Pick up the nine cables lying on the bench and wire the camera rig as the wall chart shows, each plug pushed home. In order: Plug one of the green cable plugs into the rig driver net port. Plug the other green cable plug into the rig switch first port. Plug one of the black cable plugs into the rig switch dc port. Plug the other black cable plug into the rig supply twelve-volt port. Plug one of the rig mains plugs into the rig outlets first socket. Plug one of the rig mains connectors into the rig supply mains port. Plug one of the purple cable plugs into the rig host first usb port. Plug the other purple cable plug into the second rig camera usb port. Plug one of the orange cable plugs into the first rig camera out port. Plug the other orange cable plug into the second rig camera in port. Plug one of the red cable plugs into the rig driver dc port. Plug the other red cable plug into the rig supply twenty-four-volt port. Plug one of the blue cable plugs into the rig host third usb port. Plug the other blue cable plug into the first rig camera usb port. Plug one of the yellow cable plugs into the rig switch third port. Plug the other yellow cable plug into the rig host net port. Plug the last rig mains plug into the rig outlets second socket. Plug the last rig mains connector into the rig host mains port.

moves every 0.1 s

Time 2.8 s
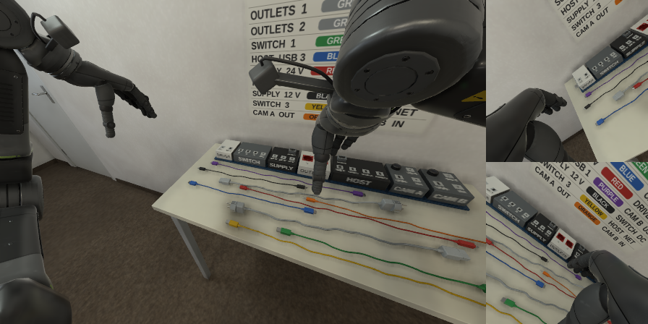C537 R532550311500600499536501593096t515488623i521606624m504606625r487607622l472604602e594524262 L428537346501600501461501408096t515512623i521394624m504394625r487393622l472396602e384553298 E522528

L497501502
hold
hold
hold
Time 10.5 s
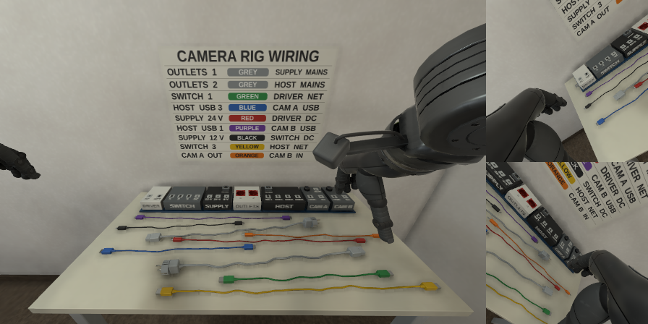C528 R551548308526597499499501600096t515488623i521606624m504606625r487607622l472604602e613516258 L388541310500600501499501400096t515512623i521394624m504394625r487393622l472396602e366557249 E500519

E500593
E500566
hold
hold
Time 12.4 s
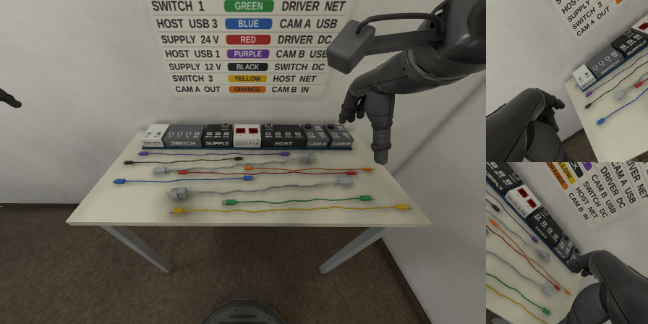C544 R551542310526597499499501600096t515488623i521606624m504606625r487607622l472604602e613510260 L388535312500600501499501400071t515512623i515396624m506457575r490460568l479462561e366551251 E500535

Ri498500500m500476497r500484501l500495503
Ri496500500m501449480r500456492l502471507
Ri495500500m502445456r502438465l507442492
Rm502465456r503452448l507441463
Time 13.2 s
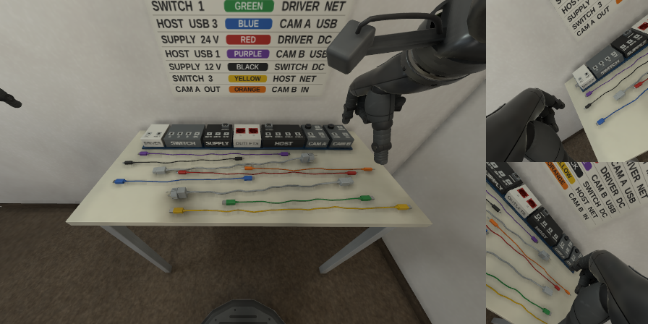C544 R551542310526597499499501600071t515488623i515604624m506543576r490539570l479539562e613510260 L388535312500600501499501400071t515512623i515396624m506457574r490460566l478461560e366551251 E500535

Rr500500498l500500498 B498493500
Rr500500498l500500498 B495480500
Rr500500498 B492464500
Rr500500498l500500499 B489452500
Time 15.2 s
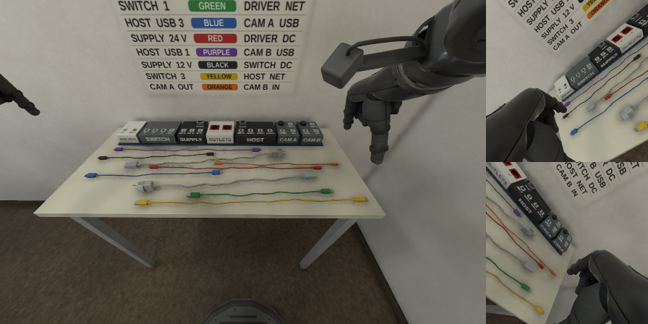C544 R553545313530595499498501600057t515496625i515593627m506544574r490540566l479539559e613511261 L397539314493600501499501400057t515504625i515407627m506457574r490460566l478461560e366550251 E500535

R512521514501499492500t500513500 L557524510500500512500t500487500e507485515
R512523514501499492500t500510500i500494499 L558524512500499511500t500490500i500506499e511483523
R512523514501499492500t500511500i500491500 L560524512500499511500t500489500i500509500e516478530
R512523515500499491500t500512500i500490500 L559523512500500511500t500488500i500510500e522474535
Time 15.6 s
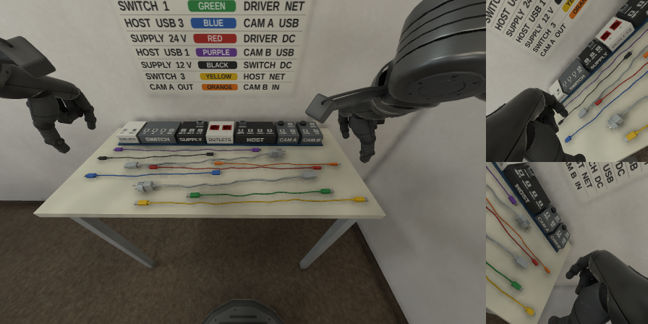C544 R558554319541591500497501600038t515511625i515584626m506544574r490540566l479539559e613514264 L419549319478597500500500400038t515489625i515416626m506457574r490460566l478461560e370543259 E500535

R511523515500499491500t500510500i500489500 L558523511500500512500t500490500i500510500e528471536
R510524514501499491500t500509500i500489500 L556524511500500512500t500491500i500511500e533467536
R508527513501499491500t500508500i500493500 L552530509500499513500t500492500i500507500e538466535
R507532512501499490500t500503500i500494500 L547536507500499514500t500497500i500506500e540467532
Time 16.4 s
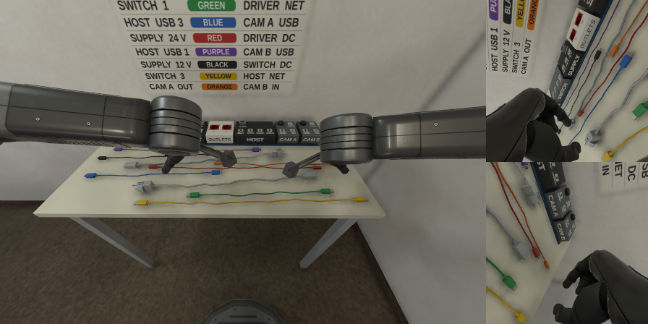C544 R565581328565576502495501600012t515527623i516564624m506543573r490540565l478539559e607521276 L452579326441581499501500400012t515473623i516436624m506457573r490460565l479461559e402520285 E500535

R505546508501498488500t500504499i500496499m500500499r500500499 L528554507500499517500t500500501i500497501m500500501r500500501e570497533
R504546508500498488500t500497501i500505501m500500501r500500501 L527554504500499516500t500503501m500500501r500500501e570509531
R502546505500499490500 L521551502500500513500i499497501e558520526
R500542501501499493500i499504501 L513543500500500510500e543523519
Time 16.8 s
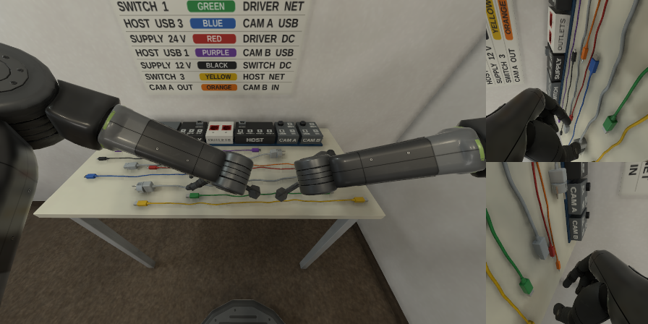C544 R566599331575566503494502600015t515526624i516568625m506543574r490540566l478540559e600528285 L460599328426567498503500400016t515475624i515431626m506457574r490460566l479461560e428521297 E500535

R499534497501499495500 L504535499500500507500
R498521497 L500524498500500504500
R498509498500500498500 L499512499
L499504498500500500500
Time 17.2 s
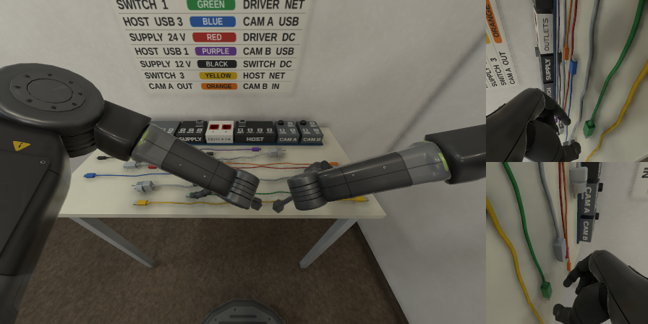C544 R566606330578563504493502600016t515525624i515569626m506543574r490540566l478540559e597533290 L461607327422563498503500400016t515475624i515431626m506457574r490460566l479461560e435528300 E500535

R499500499
hold
hold
hold
R499498499
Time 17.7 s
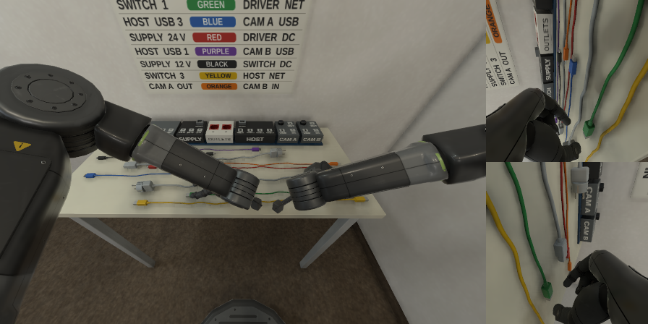C544 R566607330578563504493502600016t515525624i515569626m506543574r490540566l478540559e596534290 L461607327423563498503500400016t515475624i515431626m506457574r490460566l479461560e435528300 E500535

R499497499
L499498499
hold
hold
hold
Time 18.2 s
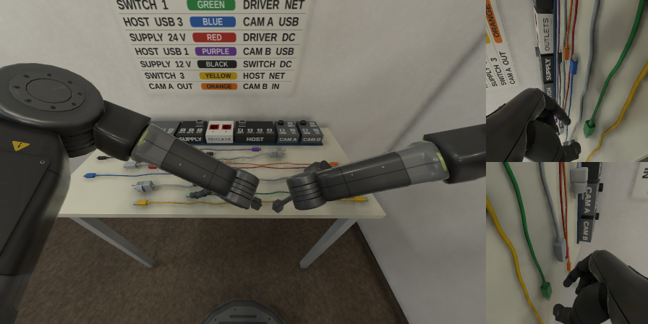C544 R566606330578563504493502600016t515525624i515569626m506543574r490540566l478540559e596533290 L460607327423563498503500400016t515475624i515431626m506457574r490460566l479461560e435528300 E500535

R500502499 L499502500
R501505500501501500500 L499506502
R501510502 L498510503
R501512503501501500500 L498513503
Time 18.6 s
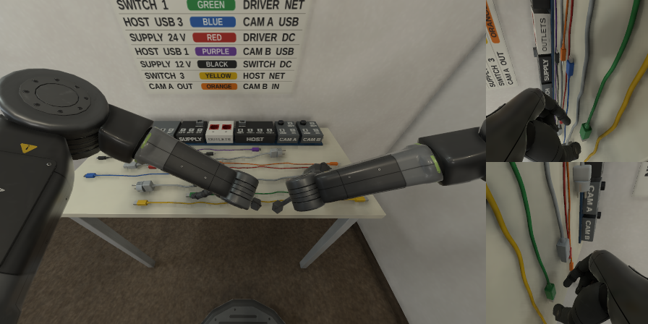C544 R566609331578563504494501600016t515525624i515569626m506543574r490540566l478540559e596535291 L460609328423563498503500400016t515475624i515431626m506457574r490460566l479461560e435530301 E500535

R500512502 L498514501
R500511500e495505504 L498513499
R500507499 L499509498
R499505499 L499506498
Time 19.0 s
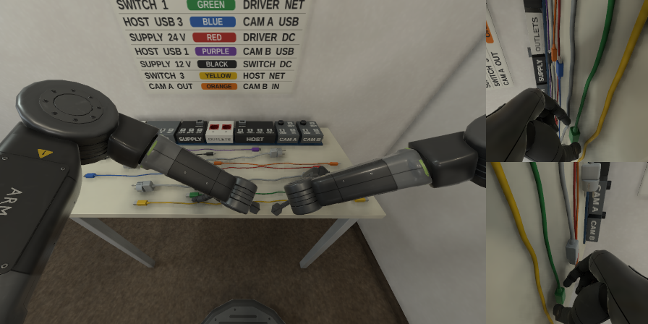C544 R567613331578563504494501600016t515525624i515569626m506543574r490540566l478540559e595537292 L460614328423563498503500400016t515475624i515431626m506457574r490460566l479461560e436533302 E500535

R499502499
hold
hold
Rt500504500i500496500 Lt500497500i500505499
Rt500506500i500494500 Lt500495500i500507500
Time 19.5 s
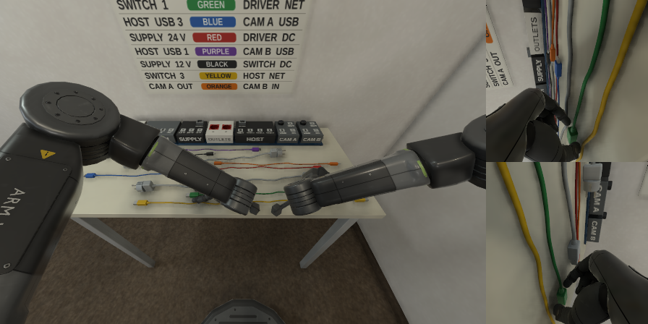C544 R567614331578563504494501600014t515526624i515567626m506543574r490540566l478540559e594538292 L460615328423563498503500400014t515474624i515433625m506457574r490460566l479461560e436534302 E500535

Ri500494500 Lt500495500
Rt500505500i500494500 Lt500496500i501505500
Rt500504500i501494500 Lt500496500i501507500
Rt500504500i501494500 Lt500496500
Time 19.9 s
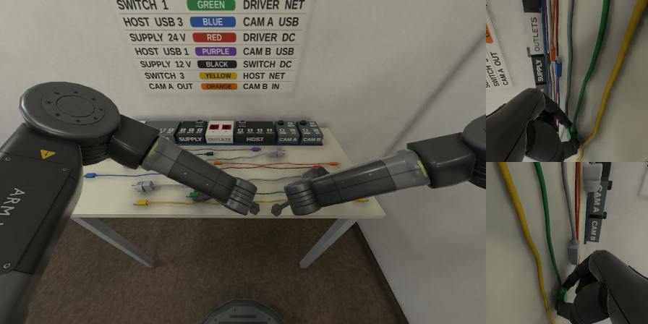C544 R567614331578563504494501600004t515532625i516560626m506543574r490540566l478540559e594538292 L460615328423563498503500400005t515469624i516440626m506457574r490460566l479461560e436534302 E500535

Rt500505500i501494500 Lt500496500i501506500
Rt500503499i500495498 Lt500498499i501504498
Rt501508497i501491496m500500498r500500498l501500499 Lt500493498i501509497m500500498r500500498l500500498
Rt501511496i502488495m500500497r500500497l501500497 Lt501488496i502513495m500500497r500500497l500500497
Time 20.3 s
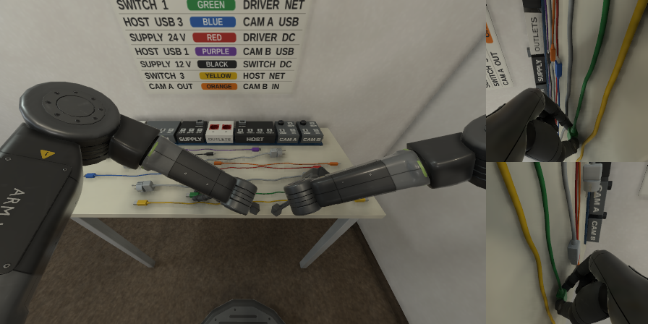C544 R567614331578563504494501600003t515533624i516558625m506543573r490540565l479540559e594538292 L460615328423563498503500400004t515468624i516442626m506456573r490460565l479461559e436534302 E500535

Rt501508498i501494498 Li501511496m500500497r500500497l501500497
Rt501506499i501495499m500500497r500500497 Lt501493498i501506498m500500497r500500497l501499497
Rm500500497r500500497l500500498 Lt501495498i501505498m500500497r500500497
Rt501506498m500500497l500500498 Lm500500497r500500497l500500498
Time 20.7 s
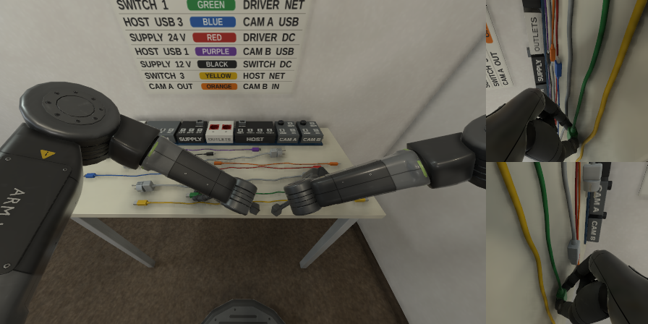C544 R567614331578563504494501600003t515533625i516559626m506544569r490540561l479540556e594538292 L460615328423563498503500400004t515468624i516442625m506456569r490460561l479460555e436534302 E500535

Rm500500497r500501498l500500498 Lm500500497r500499498l500500498
Lm500500497r500499498l500499498
R499498499 L499498499
R499496500m500500499r499501499l500501499 L500495499
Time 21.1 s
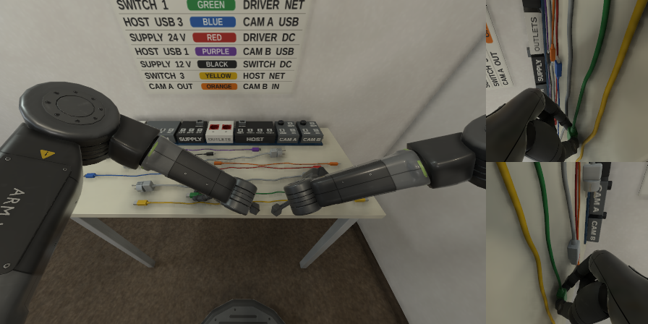C544 R567614331578563504494501600003t515533624i516559626m507544567r490541560l479540554e594538292 L460615328423563498503500400004t515468624i516442625m506456566r490459559l479459553e436534302 E500535

R499490500500500501500 L501490499
R498484500 L502484499
R497479499500500504500 L502479499501500496500
R496477499500500508500 L502477500501500491500e484483493
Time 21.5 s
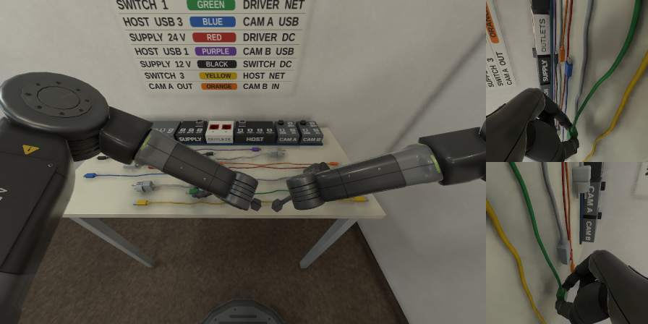C544 R566608332575566504494501600003t515533624i516559626m507544567r490541559l478541554e596535290 L461609328424566498503500400004t515468624i516442625m506456566r490459559l479459553e435531301 E500535

R495476499500501514500 L502476500500500486500e475480491
R495473499499501518500 L503474500500501482500
R495471499499501520500 L504472501500501480500
R494473496499500520500 L504475500500500479500
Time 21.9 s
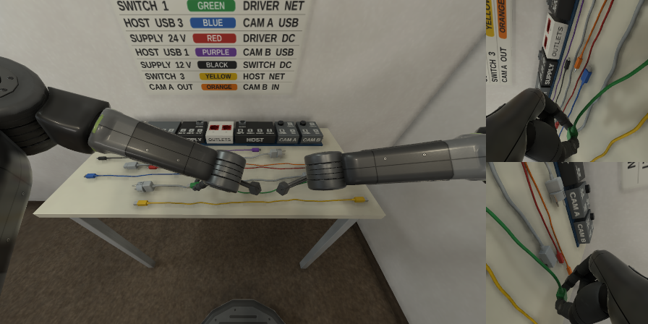C544 R563599332558582502495501600003t515533624i516559626m507544567r490541559l478541554e606531282 L463600329442581499502500400004t515468624i516442625m506456566r490459559l479459553e423524297 E500535

R493475497500500520500e525495474 L505476501500500479500
R494477498500501521500 L505476501501500479500
R494479499499501521500 L506477501501501480500
R494479498499501521500 L506478501501500480500e470499485
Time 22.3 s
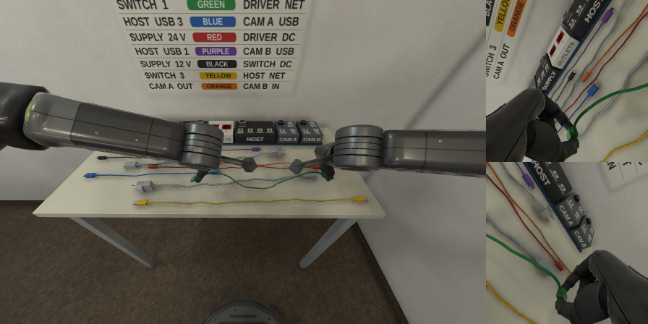C544 R560591331533594501496500600003t515533624i516559626m507544567r490541559l478541554e615530272 L467592329466594500501500400004t515468624i516442625m506456566r490459559l479459553e410522291 E500535

R494478497500500520500 L506480502500500480500e471501485
R494478497500501520500 L506479502500500479500e471505485
R495481497500500518500 L505482501500501482500e476506487
R496485498500500514500 L503485500501501486500
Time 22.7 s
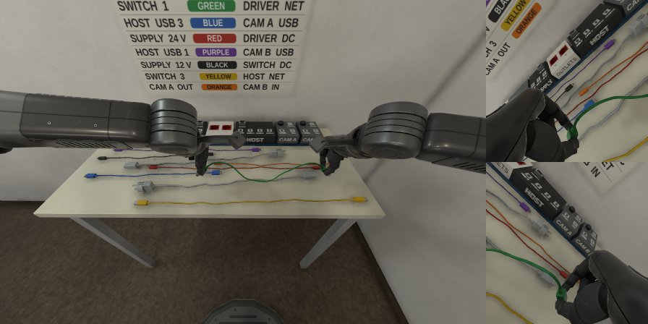C544 R558584330508600501496499600003t515533624i516559626m507544567r490541559l478541554e622533264 L470585331491600500501500400004t515468624i516442625m506456566r490459559l479459553e399524286 E500535

R498490498500500508500 L502490500500500492500
L501494499500500496500
R499498499500500501500
hold
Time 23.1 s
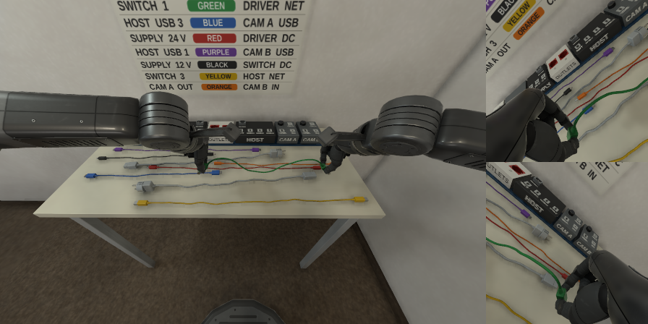C544 R557582330503600501496499600003t515533624i516559626m507544567r490541559l478541554e624534262 L471583331496600500500500400004t515468624i516442625m506456566r490459559l479459553e396524284 E500535

R499499499
hold
hold
hold
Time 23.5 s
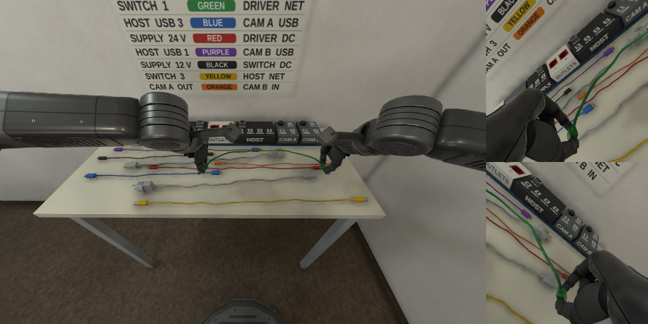C544 R557582330503600501496499600003t515533624i516559626m507544567r490541559l478541554e624534262 L471583331496600500500500400004t515468624i516442625m506456566r490459559l479459553e396524284 E500535

hold
hold
hold
hold
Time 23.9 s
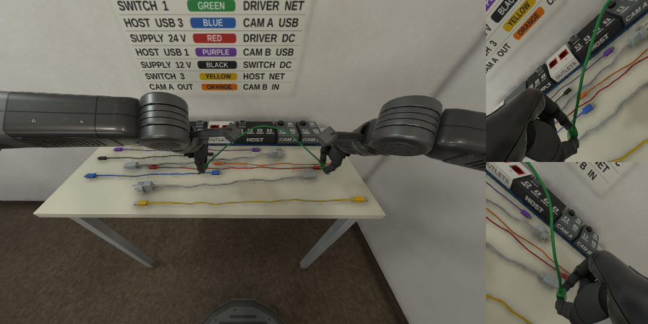C544 R557582330503600501496499600003t515533624i516559626m507544567r490541559l478541554e624534262 L471583331496600500501500400004t515468624i516442625m506456566r490459559l479459553e396524284 E500535

hold
hold
hold
hold
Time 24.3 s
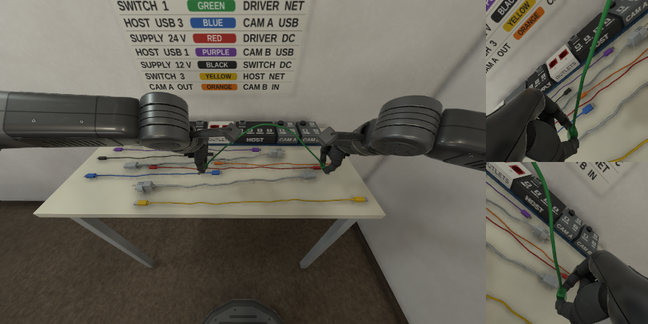C544 R557582330503600501496499600003t515533624i516559626m507544567r490541559l478541554e624534262 L471583331496600500500500400004t515468624i516442625m506456566r490459559l479459553e396524284 E500535

hold
hold
hold
hold
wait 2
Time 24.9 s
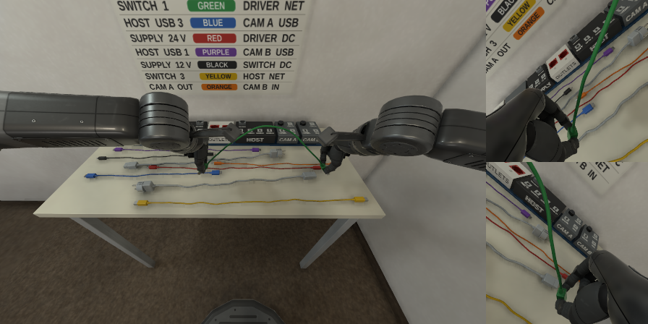C544 R557582330503600501496499600003t515533624i516559626m507544567r490541559l478541554e624534262 L471583331496600500500500400004t515468624i516442625m506456566r490459559l479459553e396524284 E500535

B501505500
B502514500
B503525500
L495500500 B504535500
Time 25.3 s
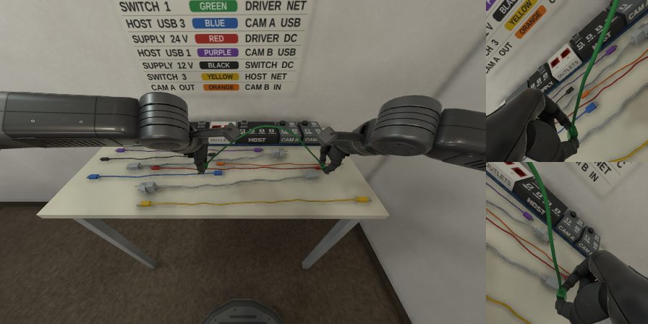C544 R556583330503600501496499600003t515533624i516559626m507544567r490541559l478541554e622534262 L470583331496600500501500400004t515468624i516442625m506456566r490459559l479459553e394525284 E500535

B506544500
B507552500
B508560500
B508564499
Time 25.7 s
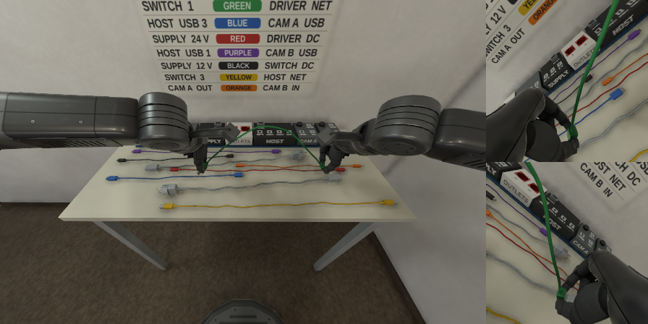C544 R556582330503600501496499600003t515533624i516559626m507544567r490541559l478541554e623534262 L470583331496600500501500400004t515468624i516442625m506456566r490459559l479459553e395525284 E500535

B509569499
B510572500
B510572500
B509571500
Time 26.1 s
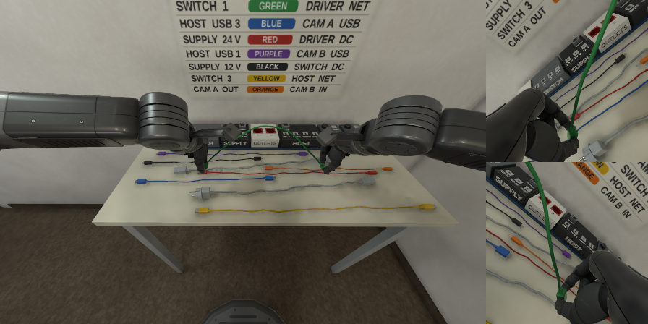C544 R557582330503600501496499600003t515533624i516559626m507544567r490541559l478541554e624534262 L471583331496600500501500400004t515468624i516442625m506456566r490459559l479459553e396525284 E500535

B509569500
Rt502505499 B509565500
B508560500
B507553499
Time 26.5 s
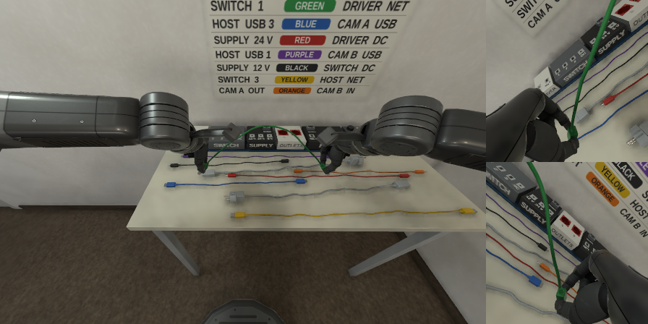C544 R557582330503600501496499600003t516533624i516559626m507544566r490541559l478541554e624534262 L471583331496600500500500400004t515468624i516442625m506456566r490459559l479459553e397524284 E500535

B506545500
B505536500
B503527500
B502516500
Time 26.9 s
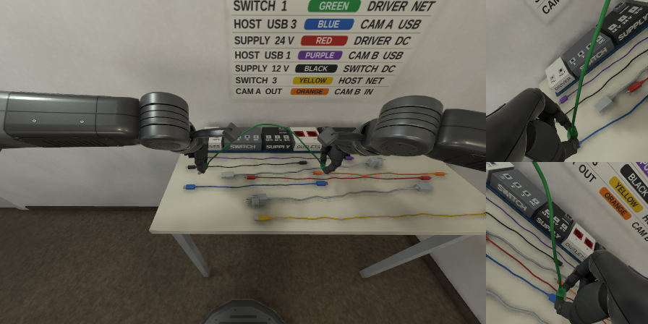C544 R557582330504600501496499600003t516533624i516559626m507544566r490541559l478541554e625534261 L471583331497600500500500400004t515468624i516442625m506456566r490459559l479459553e398524284 E500535

hold
hold
hold
hold
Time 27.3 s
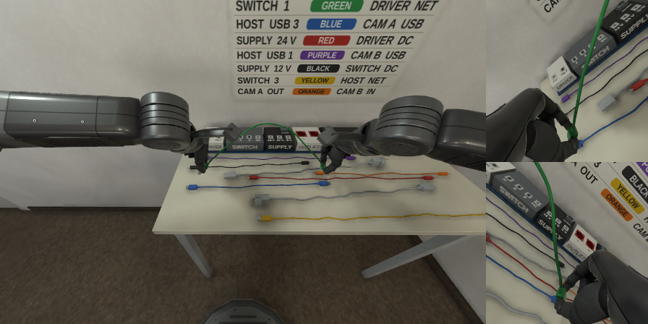C544 R557582330503600501496499600003t516533624i516559626m507544566r490541559l478541554e623534262 L471583331496600500500500400004t515468624i516442625m506456566r490459559l479459553e396524284 E500535

hold
R491498504500500502500t499506499 L498499504500500498500
R483497510500501505500 L498498510500500495500
R470497518500501509500 L498498519500500491500
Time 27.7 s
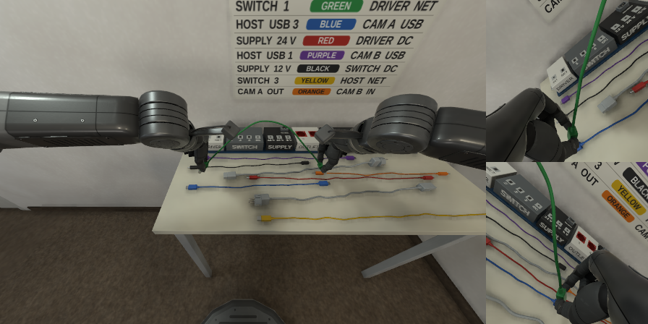C544 R554582332500600501496499600003t515533625i516559626m507544566r490541559l478541554e622533264 L471583333499600500500500400004t515468624i516442625m506456566r490459559l479459553e396525284 E500535

R461497523501501511500 L496498525501500488500
R453497527501501513500e475495531 L496498529501500486500
R451496529501502514500t501506498i500494498 L496497529501500486500t502493499r499499499
R451495530501502515500t502508497i501492497m500501499r500501499 L497496529501500485500t502494499e492512498
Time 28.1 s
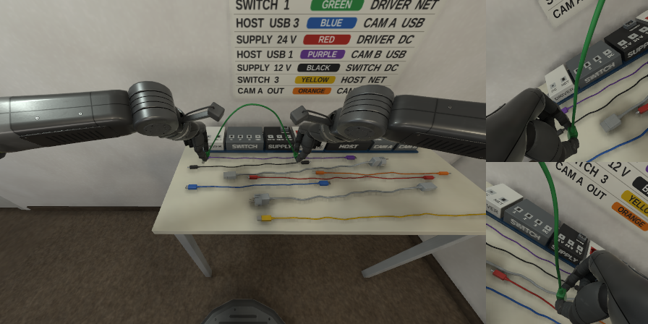C544 R537581342484599501498499600003t515533625i516559626m507544566r490541559l478541554e613531275 L471582343515599500500500400004t516468624i516442625m506456566r490459559l479459553e391531283 E500535

R453495529501502515500t501509497i501491497m500501498r500501498l500501498 L498495529501500485500t502493499
R453496529501502515500t501510497i501490497m500501497 L499495529501499485500t501494499
R451497530501502514500t501512497i502489496r500501498e469508528 L499496530501499486500
R452497530501501514500t501513496i502488495e467506526 L499496531501500486500t500494498
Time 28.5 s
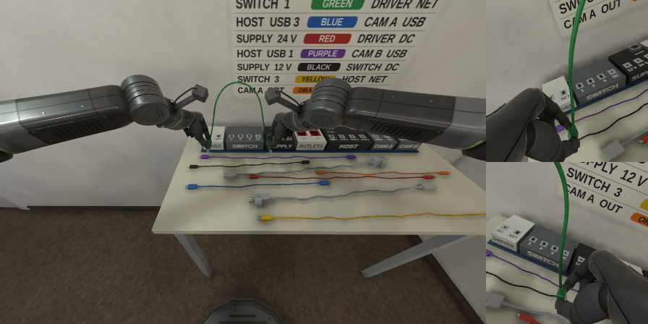C544 R518580354466594502501498600003t516533624i516558626m507545564r490542557l478542552e602533286 L471580354534594501501501400004t517468624i516442625m506456566r490458558l479459553e390536282 E500535

R452496530502501514500m500500499r500501499 L499498531501500486500
R453497529501502515500i502488496 L498499529501500485500t500493498i501506498
R453497529501502515500 L497499529501499486500t500492498i501508498m500499499r500499499l500500499
R458498531501502513500 L497499531501499487500t500493498i501506498
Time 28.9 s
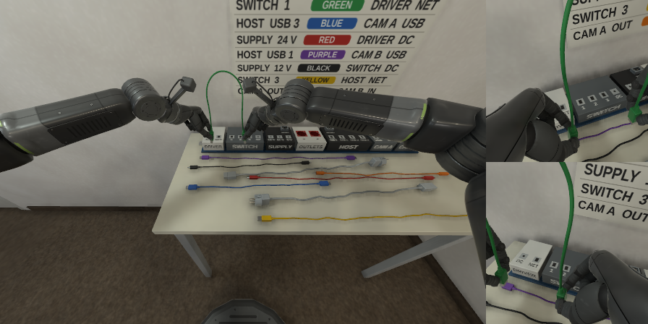C544 R499579366449586503503498600003t515534624i516558625m507545563r490543557l478542552e589538295 L471580367551586501501501400004t516468624i516442625m506456566r490458558l479459553e390542284 E500535

R463500533501502511500e464514517 L499500534501500489500t500495499i500505499
R476502538501501508500e466514514 L500502538501500492500
R487504543501501505500e466514512 L500504542r500500501l500500501
R498505545e467516510 L500507543i501506498
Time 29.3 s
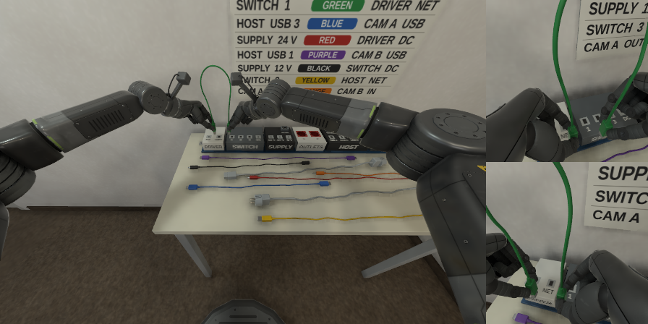C544 R488580380439579504505498600003t515534624i516558625m507545563r490543556l478542551e576543301 L471581382561579502501501400005t516468624i516442626m506455565r490458558l478459552e397548290 E500535

R503507540e469517508 L500509539t500493498i501507497
R505510529e476515506 L500512529t500492498i501508497r500500499l501500499
R503514517 L500515517t501490497i502509497m500500499r500500498l501499499
R501517507 L501516507t501489497i502510497m500500498r500499498l500499498
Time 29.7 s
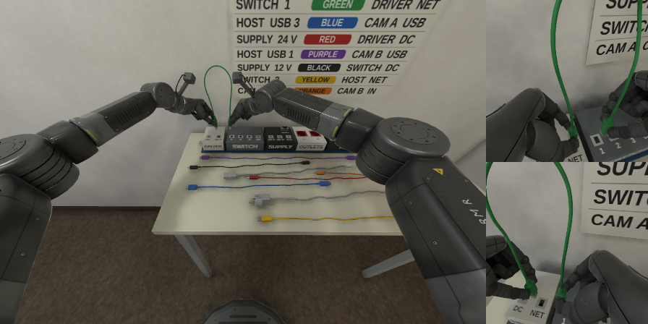C545 R488584392439579504505498600003t515534624i516558625m507545563r490543556l478542551e566548303 L470586394561579502501501400004t515468624i516442625m506455565r490458558l479459552e407552296 E500535

R500517501t501508498i502491497r500500499l500500499 L500517501t501493498i501506498
R501515498t501505499i501495498l501500500 L501514498t500495499i500505499m500501500l501500500
R501511498m500499502r500499501 L501510498r500501501l501501501
R501505499r500499502l501499502 L501504498t501495499m500500502
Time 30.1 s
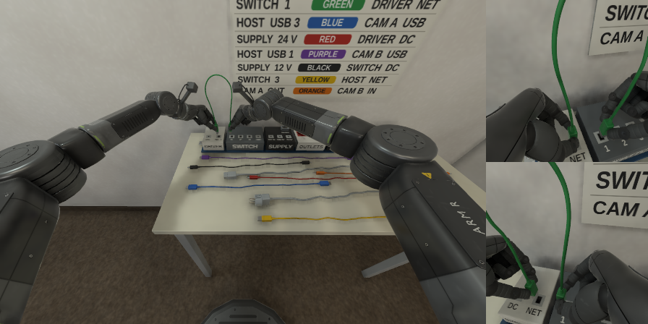C545 R488590393439579505505498600004t516533624i516559625m507545563r490543556l478542551e566552303 L470592395561579502502502400004t515468624i516441626m506456564r490457557l479459552e408555297 E500535

R501502499 Li501506498l500501501
hold
hold
L501498499
